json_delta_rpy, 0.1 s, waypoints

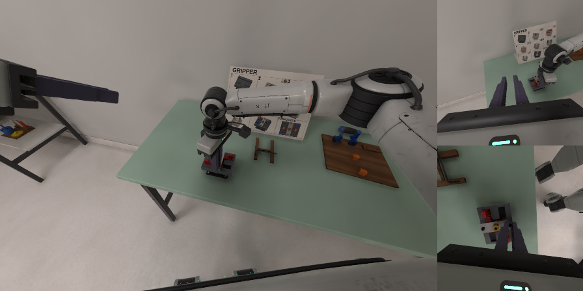R 459 -36 80, -1 0 -100, -80 61 1, 9. L 455 191 377, 69 -43 -58, -53 -85 0, 19. Base. Head -7 48. Camera 149 -9 530, 67 -8 -74, -11 -99 0

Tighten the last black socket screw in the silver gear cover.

{"right": {"position": {"x": 0.1, "y": -0.2, "z": 0.2}, "rotation": {"roll": 0.0, "pitch": 0.0, "yaw": -0.4}, "grip": 0.01}, "left": {"position": {"x": -0.4, "y": -0.5, "z": -0.5}, "rotation": {"roll": 0.2, "pitch": 0.1, "yaw": 0.1}}, "head": {"pan": 0.1, "tilt": 0.0}}
